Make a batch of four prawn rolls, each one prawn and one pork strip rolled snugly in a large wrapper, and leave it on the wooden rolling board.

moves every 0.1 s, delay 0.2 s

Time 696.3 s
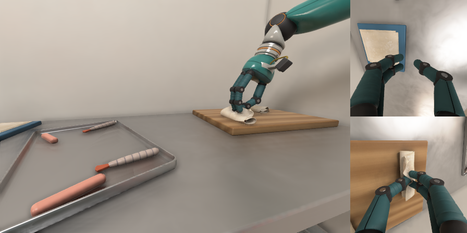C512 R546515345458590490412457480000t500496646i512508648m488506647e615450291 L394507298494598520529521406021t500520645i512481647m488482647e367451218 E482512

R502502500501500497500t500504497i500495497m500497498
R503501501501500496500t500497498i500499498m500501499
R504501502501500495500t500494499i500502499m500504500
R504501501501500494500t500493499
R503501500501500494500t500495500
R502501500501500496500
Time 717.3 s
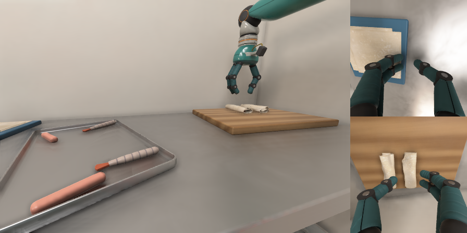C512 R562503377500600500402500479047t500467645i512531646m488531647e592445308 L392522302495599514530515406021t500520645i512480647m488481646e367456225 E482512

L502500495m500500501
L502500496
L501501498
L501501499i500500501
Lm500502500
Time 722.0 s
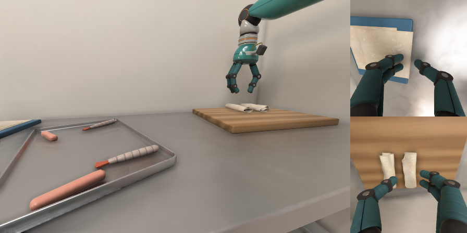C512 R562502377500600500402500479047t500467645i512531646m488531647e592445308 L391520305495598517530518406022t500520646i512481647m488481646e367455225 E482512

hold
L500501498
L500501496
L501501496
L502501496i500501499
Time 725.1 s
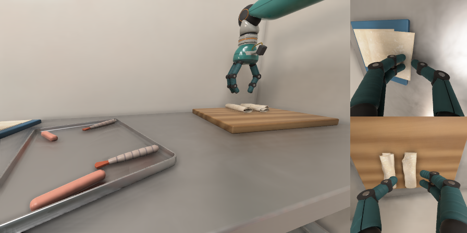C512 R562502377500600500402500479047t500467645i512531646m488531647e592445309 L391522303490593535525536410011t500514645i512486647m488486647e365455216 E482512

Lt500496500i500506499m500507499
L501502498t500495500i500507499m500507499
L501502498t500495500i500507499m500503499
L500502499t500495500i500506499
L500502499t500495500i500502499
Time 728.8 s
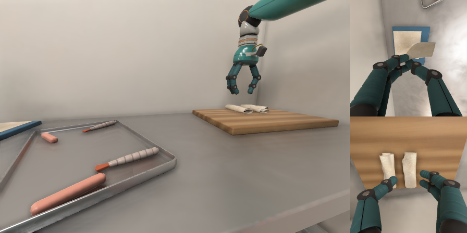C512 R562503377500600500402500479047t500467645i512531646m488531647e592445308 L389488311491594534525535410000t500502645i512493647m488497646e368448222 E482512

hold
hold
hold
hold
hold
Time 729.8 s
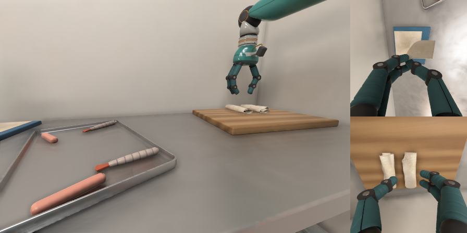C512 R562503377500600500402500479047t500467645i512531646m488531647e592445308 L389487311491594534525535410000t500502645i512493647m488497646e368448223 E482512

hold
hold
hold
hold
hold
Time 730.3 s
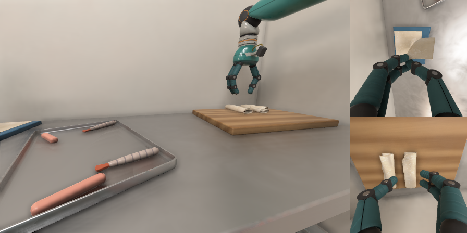C512 R562503377500600500402500479047t500467645i512531646m488531647e592445308 L389487311491594534525535410000t500502645i512493647m488497646e368448223 E482512

hold
hold
hold
hold
hold
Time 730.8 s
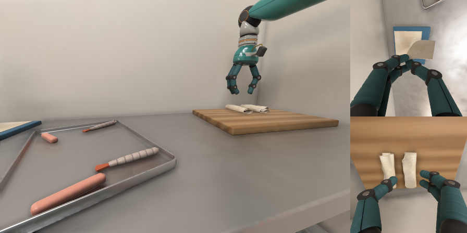C512 R562503377500600500402500479047t500467645i512531646m488531647e592445308 L389487311491594534525535410000t500502645i512493647m488497646e368448223 E482512

hold
hold
hold
hold
hold
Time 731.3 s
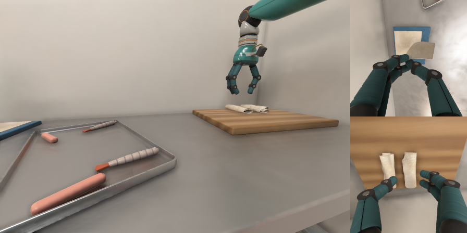C512 R562503377500600500402500479047t500467645i512531646m488531647e592445308 L389487311491594534525535410000t500502645i512493647m488497646e368448223 E482512

hold
L505499502500503500500
L512498504500506500500e503496505
L520498506500508500500
L525498508499510500500
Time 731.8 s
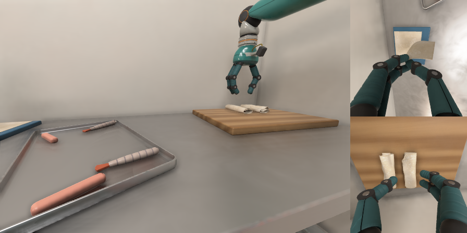C512 R562503377500600500402500479047t500467645i512531646m488531647e592446308 L391487311492594534523535409000t500502645i512493647m488497646e369447224 E482512

L527498509499511500500
L526499509500511500500
L526498509500511500500
L527498508500512500500
L528498508500512499500
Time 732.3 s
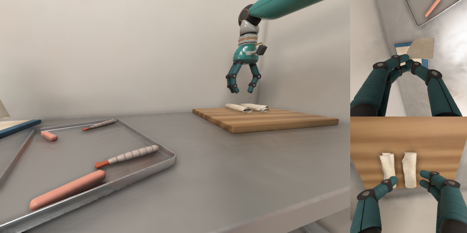C512 R562502377500600500402500479047t500467645i512531646m488531647e592445308 L405485316498594535504535406000t500502645i512493647m488497646e372446232 E482512

L527498508500511499500
L526498507500510500500
L527498506500510500500e508496514
L527499506500511500500
L528500506501511500500
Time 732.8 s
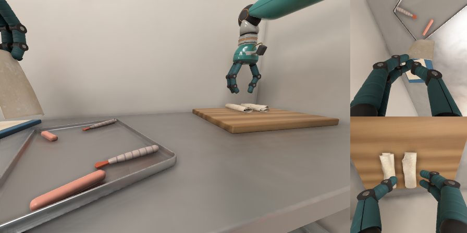C512 R562502377500600500402500479047t500467645i512531646m488531647e592445308 L418484320505594534486534407000t500502645i512493647m488497646e375446239 E482512

L528501506501510500500
L528499505501510499500
L527499505501511499500
L526501505501511499500
L525500504501510499500
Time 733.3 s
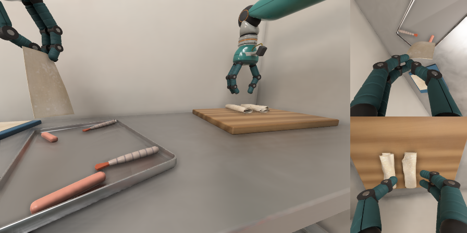C512 R562503377500600500402500479047t500467645i512531646m488531647e592445308 L436484323513593533466536413000t500502645i512493647m488497646e381446249 E482512

L525499504502510499500
L526498505502511499500e510499512
L526499506502511499500
L526500506503510499500
L526502506502510498500
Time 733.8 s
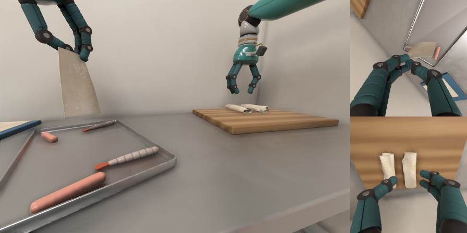C512 R562503377500600500402500479047t500467645i512531646m488531647e592445308 L450484326521592532449539423000t500502645i512493647m488497646e387447257 E482512

L527500506502510498500
L528500505502510498500
L529500505503510498500e513502512
L528500505503509498500i500507498
L527500504502509498500
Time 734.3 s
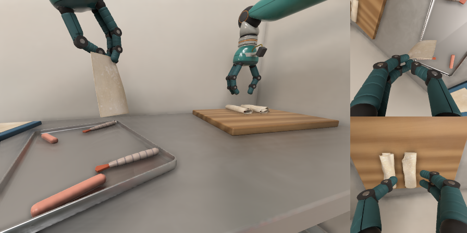C512 R562503377500600500402500479047t500467645i512531646m488531647e592446308 L464485328529590531438543434000t500502645i512493647m488497646e392450263 E482512

L526500505502509497500
L526501506502508497500t500495497
L527500506501508498500
L527499506501507498500t500494497e518499511
L527499506502507498500
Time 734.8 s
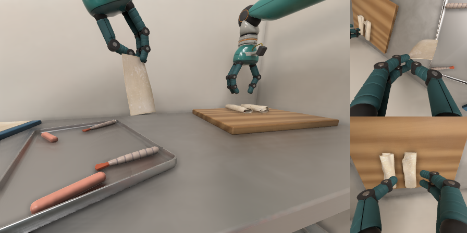C512 R562503377500600500402500479047t500467645i512531646m488531647e592445308 L481484332539588528429548449000t500502645i512494647m488497646e402451271 E482512

L526500505502507498500
L526502504501506498500
L527501505501506498500
L528501505501506498500
L527501506501506498500
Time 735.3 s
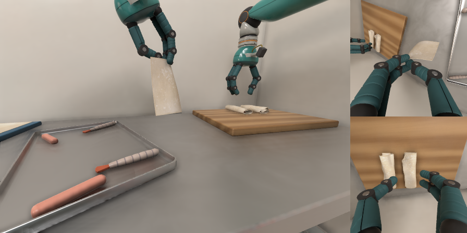C512 R562504377500600500402500479047t500467645i512531646m488531647e592446308 L496485334546586525425552459000t500502645i512494647m488497646e413453277 E482512

L526502506502506498500
L526502505502506498500
L527502505501505498500e522502507
L528501506501505498500
L528501507501505498500
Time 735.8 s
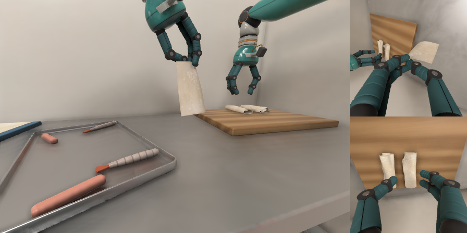C512 R562504377500600500402500479047t500467645i512531646m488531647e592446308 L510486337551584521422555469000t500502645i512494647m488497646e422456281 E482512

L528501507501505497500
L529504508501505497500
L528503507501504498500
L526501505501504498500
L515500503
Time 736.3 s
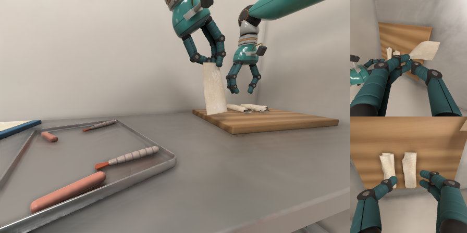C512 R562503377500600500402500479047t500467645i512531646m488531647e592445308 L526486341556581517422559477000t500502645i512494647m488497646e437457284 E482512

Le506496499
hold
hold
hold
hold
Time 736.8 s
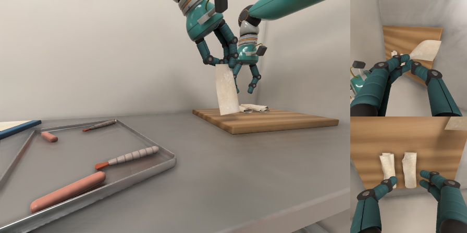C512 R562503377500600500402500479047t500467645i512531646m488531647e592445308 L533486342558580515423560480000t500502645i512494647m488497646e445457285 E482512

L511501502500502499500
L521502504500503499500
L521502503500502499500
L515502502501502499500
L507501501501501499500
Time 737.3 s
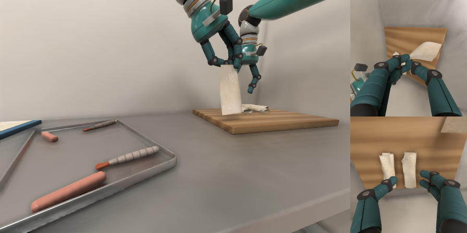C512 R563503377500600500402500479047t500467645i512531646m488531647e592445308 L539487343559579513423561482000t500502645i512494647m488497646e453458284 E482512

hold
hold
hold
hold
hold
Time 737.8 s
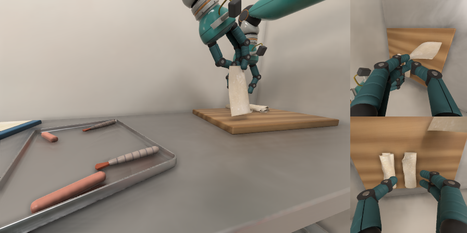C512 R562503377500600500402500479047t500467645i512531646m488531647e592445308 L541487343560579513423562484000t500502645i512494647m488497646e454458284 E482512

hold
hold
hold
hold
hold
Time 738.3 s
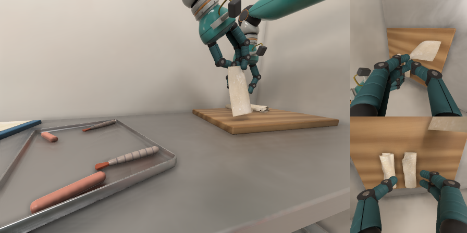C512 R562503377500600500402500479047t500467645i512531646m488531647e592445308 L541487343560579514423562484000t500502645i512494647m488497646e454458284 E482512

hold
hold
hold
hold
hold
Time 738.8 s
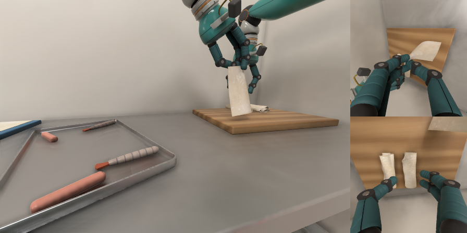C512 R562503377500600500402500479047t500467645i512531646m488531647e592445308 L541487343560579514423562484000t500502645i512494647m488497646e454458284 E482512

hold
hold
hold
hold
hold
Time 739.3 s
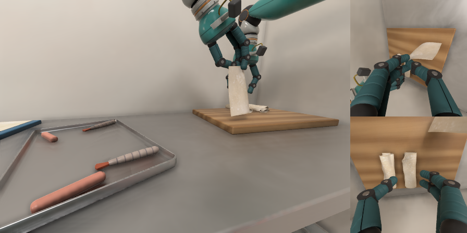C512 R562503377500600500402500479047t500467645i512531646m488531647e592445308 L541487343560579514423562484000t500502645i512494647m488497646e454458284 E482512

hold
hold
L503500501
L505500502
L508500502
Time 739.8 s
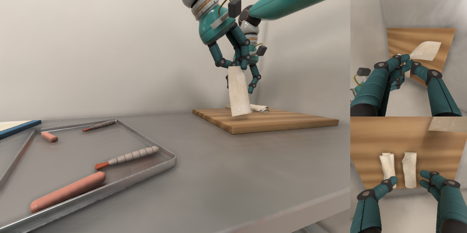C512 R562503377500600500402500479047t500467645i512531646m488531647e592445308 L542487344560579514423562484000t500502645i512494647m488497646e455458284 E482512

L509499503
L510500503
L509501503
L509502502
L509502502
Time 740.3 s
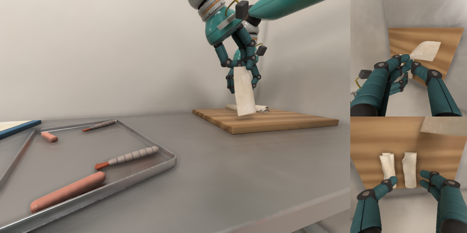C512 R562503377500600500402500479047t500467645i512531646m488531647e592445308 L546487345560579513423562484000t500502645i512494647m488497646e463457282 E482512

L509503503
L509505502
L505507501
L500508500500500501500
L496509499
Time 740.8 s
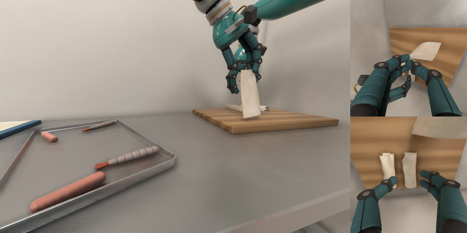C512 R562503377500600500402500479047t500467645i512531646m488531647e592445308 L551490346560579513423562484000t500502645i512494647m488497646e470458280 E482512

L495509498499500502500
L493507499499500503500
L492504498e492497503
L491504498500500502500
L491504498499500502500
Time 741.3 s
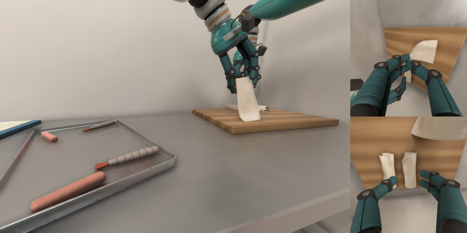C512 R563503377500600500402500479047t500467645i512531646m488531647e592445308 L548494345557581512421559483000t500502645i512494647m488497646e466459282 E482512

L491507498499500502500
L492504498500500502500
L492504498499500502500
L491504498499500502500
L492505498500500502500
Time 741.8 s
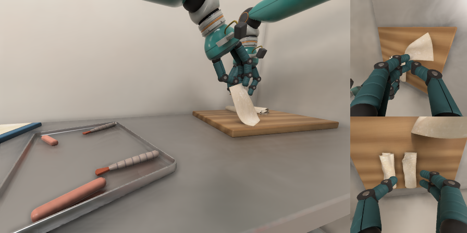C512 R562505377500600500402500479047t500467645i512531646m488531647e592446308 L543498344555583512419556483000t500502645i512494647m488497646e462461282 E482512

L493506499500500502500
L494505499
L493505498499500501500
L493506498
L493506498500500501500
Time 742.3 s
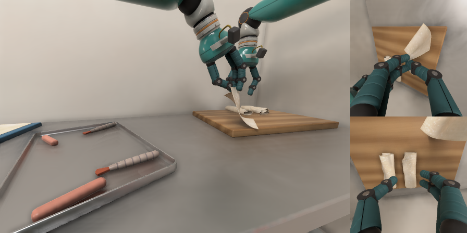C512 R562504377500600500402500479047t500467645i512532646m488531647e592446308 L539501343552585511417553482000t500502645i512494647m488497646e457463284 E482512

L495505499
L496504500500500501500
hold
hold
hold
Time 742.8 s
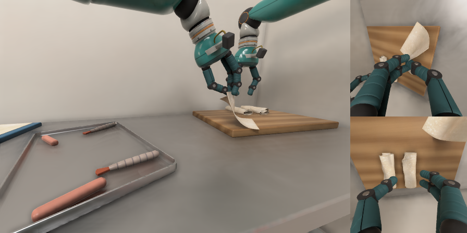C512 R562504377500600500402500479047t500467645i512532646m488531647e592446308 L536503343551586511416552482000t500502645i512494647m488497646e454464284 E482512

L501498500500499500500
L502496501500498499500
L504494501500496499500
L505493502500494499500
L506492502500493499500
L506492502500493499500
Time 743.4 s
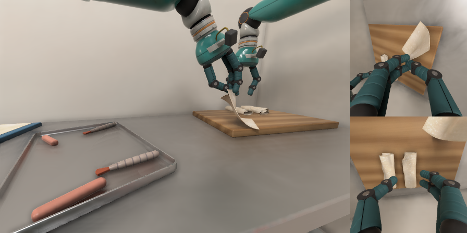C512 R562504377500600500402500479047t500467645i512531646m488531647e592446308 L538501343551585514418553477000t500502645i512494647m488497646e454463284 E482512

L506492502501493499500
L506493502501493499500
L506494502501493499500
L507495502500493498500
L507494503500492498500
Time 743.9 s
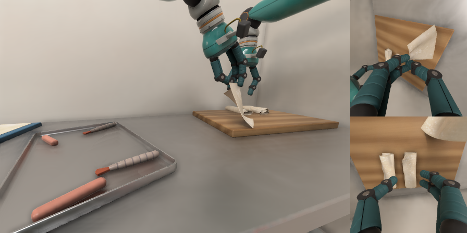C512 R562504377500600500402500479047t500467645i512531646m488531647e592446308 L541497344550584521423554468000t500502645i512494647m488497646e455461284 E482512

L507494503501492498500
L508494502501492499500
L508494501501492499500
L508494501501491499500
L507496502501491499500
